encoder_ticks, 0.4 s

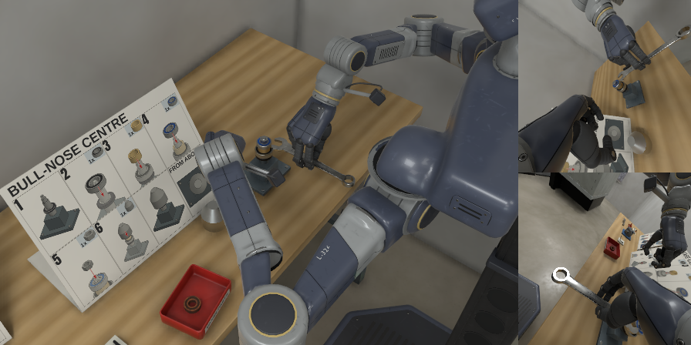R joints 28 66 -81 110 77 -69 -12, 350 45 129, 0 2 -100, 3 100 2, 13, tips 15 31 124, 24 59 125, 6 59 125, -10 42 56, -22 42 51. L joints 81 87 -87 113 103 -50 -43, 444 224 182, 28 1 -96, -40 91 -11, 18, tips 17 -24 106, 17 -70 108, 6 -44 75, -10 -40 66, -21 -39 59. Torso joints 631. Base. Camera -100 815 1077, 41 -53 -75, -79 -61 0
2369,2799,1128,3296,2928,1266,1907,13,15,31,124,24,59,125,6,59,125,-10,42,56,-22,42,51,2964,3036,1055,3338,3223,1475,1556,18,17,-24,106,17,-70,108,6,-44,75,-10,-40,66,-21,-39,59,631,0,0,2048

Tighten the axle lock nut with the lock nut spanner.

2369,2791,1131,3271,2921,1282,1877,0,16,49,119,22,51,122,6,51,122,-11,43,56,-21,41,52,2964,3036,1055,3339,3223,1475,1556,17,17,-24,107,17,-70,108,7,-44,75,-10,-41,66,-21,-39,59,631,0,0,2048
